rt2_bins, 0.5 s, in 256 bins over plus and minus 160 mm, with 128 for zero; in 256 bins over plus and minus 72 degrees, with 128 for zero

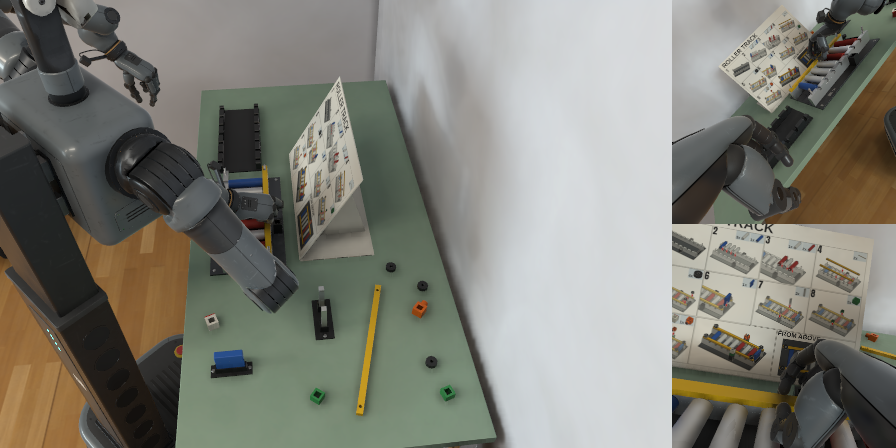R 408 -74 830, 45 19 -87, 57 -81 11, 3, tips 17 31 108, 25 55 110, 6 45 63, -14 43 56. L 408 417 953, 1 -1 -100, -50 86 -1, 14, tips 17 -25 124, 25 -67 125, 6 -44 75, -13 -41 66. Base. Camera -292 -928 1932, 52 46 -72, 67 -74 1

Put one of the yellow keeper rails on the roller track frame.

0 128 128 128 128 128 128 237 126 120 130 129 137 132 128 128 128 128 128 128 128 128 128 128 128 128 217 128 128 128 128 128 128 128 128 128 128 128 128 128 128 128
